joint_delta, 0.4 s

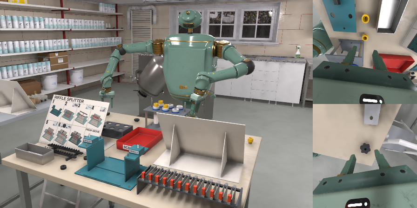R joints 73 86 -122 87 -101 47 -39, 257 -578 74, 0 0 -100, 46 -89 0, 56. L joints 72 42 -90 97 109 -83 -25, 433 167 181, -6 -22 -97, 98 -22 -1, 48. Torso joints 510. Base. Camera 1939 570 663, -88 -38 -27, -40 92 1

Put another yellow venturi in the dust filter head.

L427454493439416567469500
